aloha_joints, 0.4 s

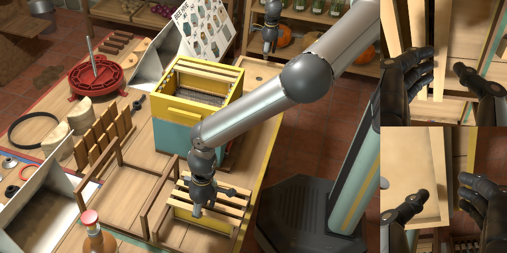R joints 74 58 -124 103 -48 -20 -134, 372 -364 116, -2 -6 -100, -9 -99 6, 41, tips 0 -30 145, 23 29 146, 0 29 147, -23 29 147. L joints 74 64 -123 69 -43 12 6, 439 556 124, 0 -6 -100, 9 99 -6, 27, tips 0 23 145, 23 -22 147, 0 -22 147, -23 -22 146. Torso joints 941. Base. Camera 285 1189 1084, 21 -69 -69, -96 -28 -1
[1.296, 1.120, -2.140, 1.213, -0.745, 0.203, 0.106, 0.21, 0.000, 0.023, 0.145, 0.023, -0.022, 0.147, 0.000, -0.022, 0.147, -0.023, -0.022, 0.146, 1.286, 1.020, -2.156, 1.801, -0.831, -0.351, -2.342, 0.33, 0.000, -0.030, 0.145, 0.023, 0.029, 0.146, 0.000, 0.029, 0.147, -0.023, 0.029, 0.147, 0.941, 0.000, 0.000, 0.000]

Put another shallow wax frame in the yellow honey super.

[1.216, 1.059, -2.126, 1.141, -0.690, 0.220, 0.132, 0.21, 0.000, 0.023, 0.145, 0.023, -0.021, 0.147, 0.000, -0.021, 0.147, -0.023, -0.021, 0.146, 1.286, 1.020, -2.156, 1.802, -0.831, -0.351, -2.341, 0.33, 0.000, -0.031, 0.145, 0.023, 0.028, 0.146, 0.000, 0.028, 0.146, -0.023, 0.029, 0.147, 0.941, 0.000, 0.000, 0.000]
